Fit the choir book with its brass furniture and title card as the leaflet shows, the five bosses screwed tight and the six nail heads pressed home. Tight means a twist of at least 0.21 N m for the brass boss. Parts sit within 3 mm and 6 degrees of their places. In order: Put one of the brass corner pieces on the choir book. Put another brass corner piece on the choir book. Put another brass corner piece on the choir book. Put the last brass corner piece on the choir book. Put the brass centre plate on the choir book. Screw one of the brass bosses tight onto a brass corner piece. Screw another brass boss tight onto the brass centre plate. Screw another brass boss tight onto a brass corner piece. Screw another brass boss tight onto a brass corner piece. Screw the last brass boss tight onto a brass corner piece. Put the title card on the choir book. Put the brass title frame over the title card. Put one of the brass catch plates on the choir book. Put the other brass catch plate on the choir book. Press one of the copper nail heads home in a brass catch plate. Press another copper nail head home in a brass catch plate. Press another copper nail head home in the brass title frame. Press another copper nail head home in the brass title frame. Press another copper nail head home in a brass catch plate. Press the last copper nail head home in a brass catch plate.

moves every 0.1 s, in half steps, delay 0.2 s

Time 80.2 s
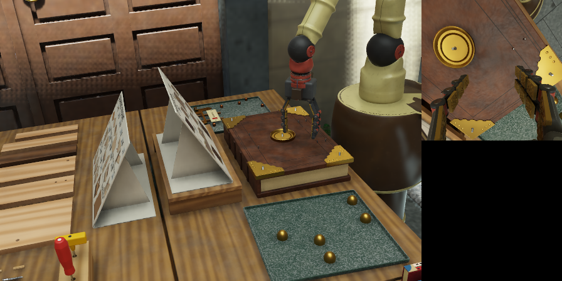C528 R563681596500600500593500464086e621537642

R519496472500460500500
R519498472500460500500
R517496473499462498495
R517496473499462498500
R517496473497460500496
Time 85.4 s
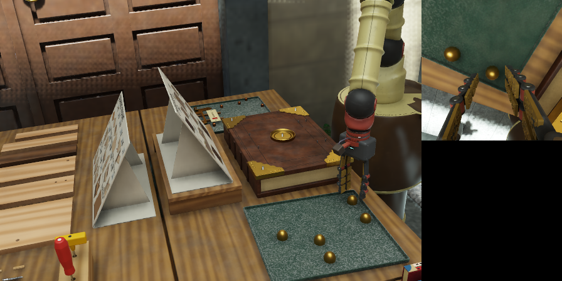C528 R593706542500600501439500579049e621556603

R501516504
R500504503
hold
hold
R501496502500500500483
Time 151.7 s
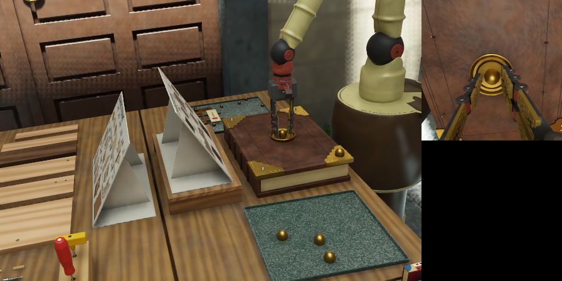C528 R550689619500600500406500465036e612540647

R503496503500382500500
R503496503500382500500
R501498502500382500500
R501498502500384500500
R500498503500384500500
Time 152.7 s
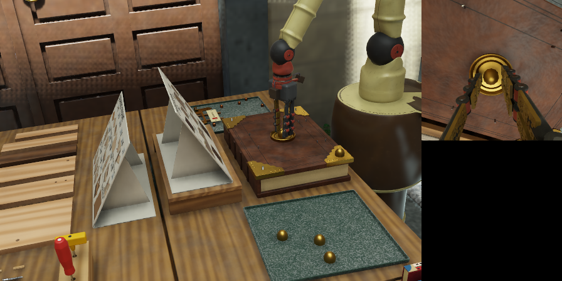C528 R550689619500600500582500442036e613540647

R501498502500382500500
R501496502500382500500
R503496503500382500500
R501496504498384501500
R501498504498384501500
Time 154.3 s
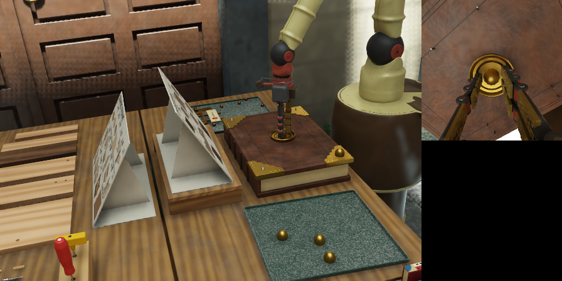C528 R550690619501600500538499593036e612540647

hold
hold
hold
hold
hold
hold
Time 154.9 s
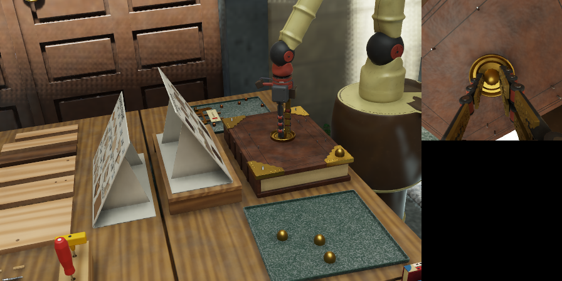C528 R550690619500600500538500593028e612540647

hold
R500498503500508500500
R500498503498546501500
R501498502498586501500
R501498502500610500500
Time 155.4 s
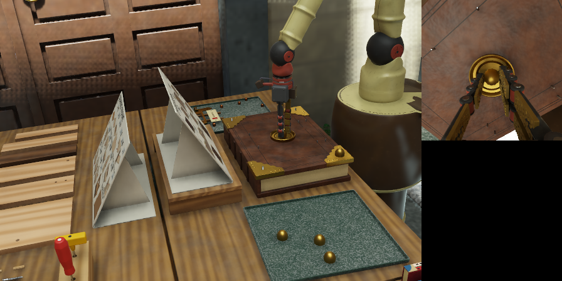C528 R550690619500600500548500588028e612540647

R501498502500614500500
R501498504500614500500
R501498504500614500500
R503498503500614500500
R503498503500614500500
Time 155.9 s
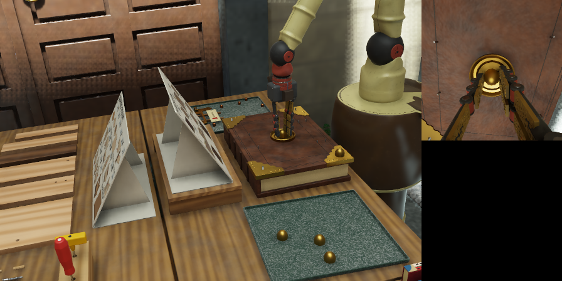C528 R550690619500600500600500508028e612541647

R503498503500614500500
R503498503500616500500
R503498503500616500500
R503498503500614500500
R503498503500614500500
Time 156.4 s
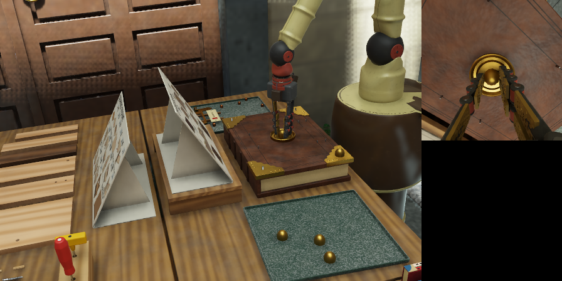C528 R550690619500600500568500426028e612540647

R503498503500614500500
R503498503500614500500
R504498502500614500500
R503498500500616500500
R503498500500616500500
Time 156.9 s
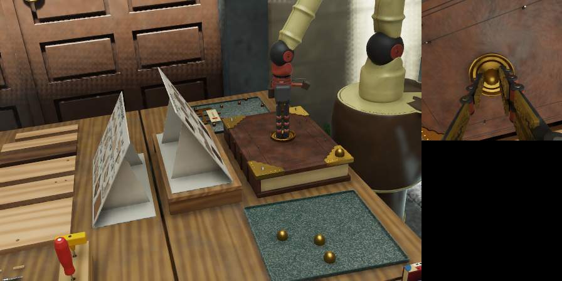C528 R550690620500600500465500406028e612540647

R503498500500614500500
R503498500500614500500
R503498500500614500500
R503498500500614500500
R503498500500614500500
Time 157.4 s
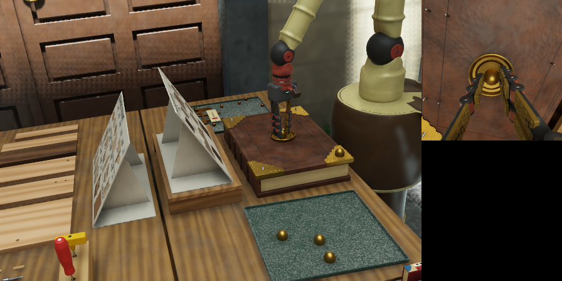C528 R550690620500600500405500470028e612540647

R501496502500614500500
R501498502500614500500
R503498500500608500500
R501498502500570500500
R501498502500530500500
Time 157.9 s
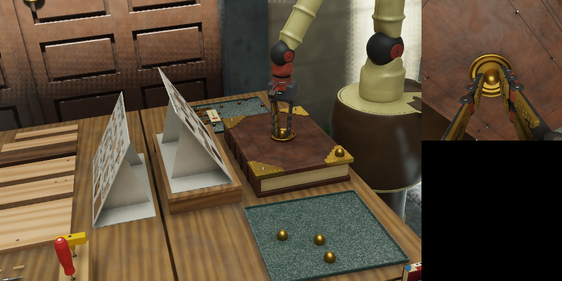C528 R550690620500600501423500564028e612541647

hold
hold
hold
R501498502500498500515
R501498502500498500508
hold
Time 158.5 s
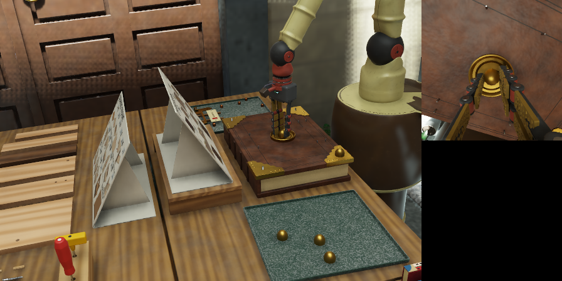C528 R550690619500600501439500579028e612541647

hold
R501496502
hold
R501496502498498501500
R503494503498486501500
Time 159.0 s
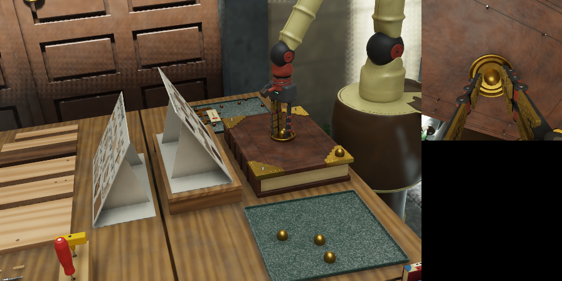C528 R550690619500600501439500579036e612541647

R503490503500466500500
R501490502500432500500
R500496500500402500500
R500498503500386500500
R500498503500382500500
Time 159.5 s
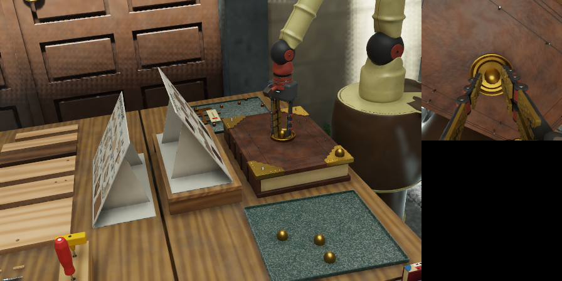C528 R550689619500600500416500554036e613540647

R501496502500382500500
R501496502500384500500
R501496504500384500500
R501498504500382500500
R500498503500382500500
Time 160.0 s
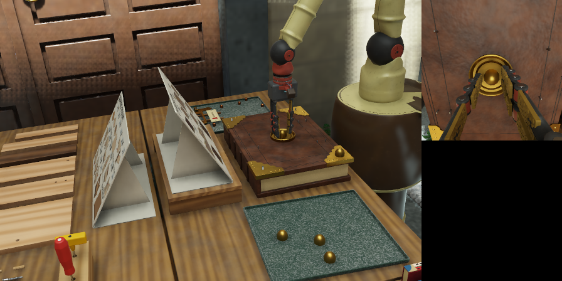C528 R550689619499600500415500447036e613540647

R501498502500382500500
R501496502500384500500
R503496503500384500500
R503496503500382500500
R501498504500382500500
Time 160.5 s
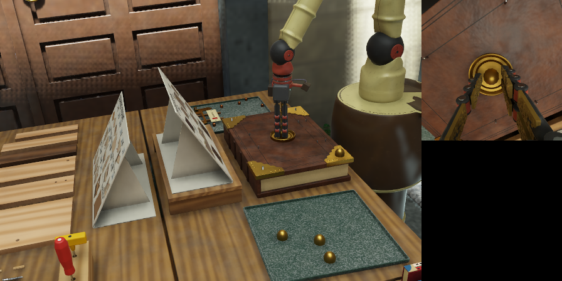C528 R550689619500600500491500400036e613540647

R500498503500382500500
R500496503500384500500
R501496502500384500500
R501496502500382500500
R501498502500382500500
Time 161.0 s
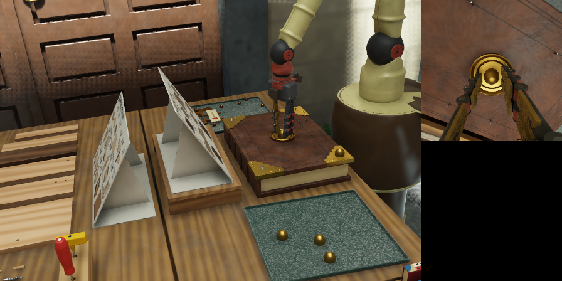C528 R550689619500600500581500442036e612540647

R500498503500382500500
R500498503498382501500
R501498502498384501500
R503496503500384500500
R503498503500388500500
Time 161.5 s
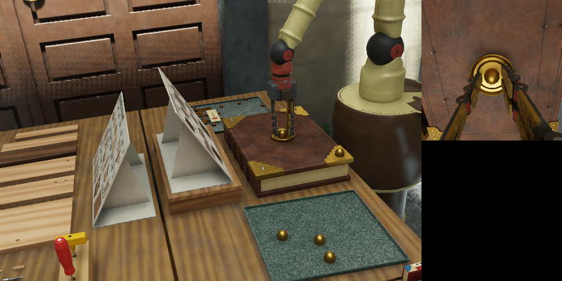C528 R550689619500600500592500540036e612540647

R501500502500412500500
R501504502500444500500
R500502503498472501500
hold
hold
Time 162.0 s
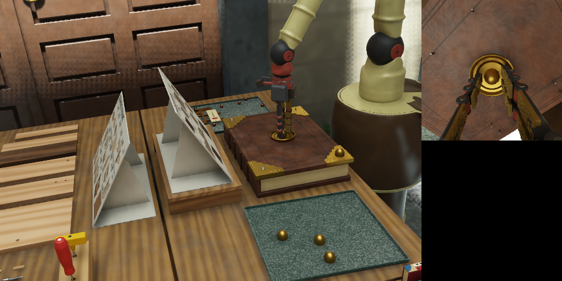C528 R550690619501600500538500592036e612541647

R503498503
hold
hold
R503498500
R503498500500500500482
hold
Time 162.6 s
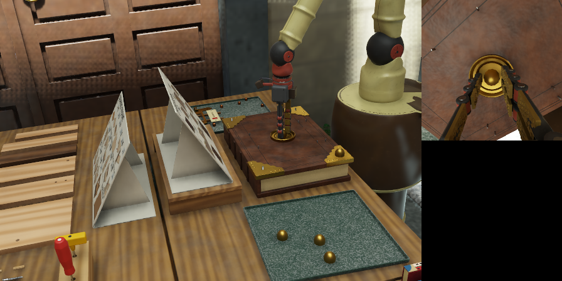C528 R550690619500600500538500593036e612541647

hold
hold
hold
hold
hold
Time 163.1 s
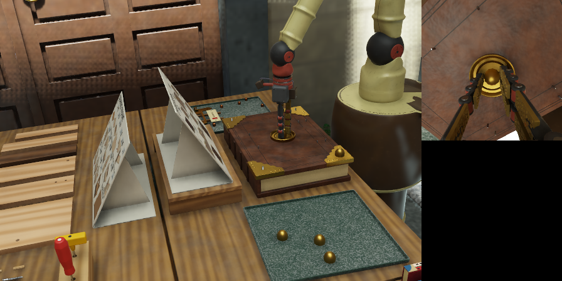C528 R550690619500600500538500593029e612541647

hold
R500496503500524500500
R500496503500568500500
R500496503500602500500
R501496504500616500500
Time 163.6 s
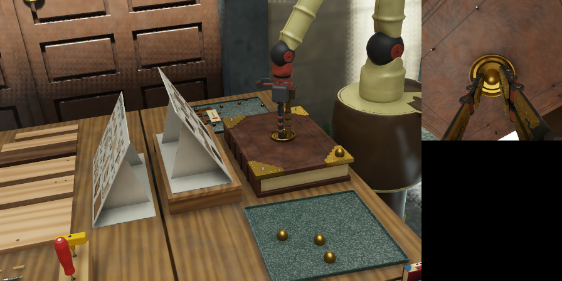C528 R550690619500600500548500588028e612541647

R501496504500616500500
R503496503500616500500
R503496503500616500500
R503496503500618500500
R504496502500618500500
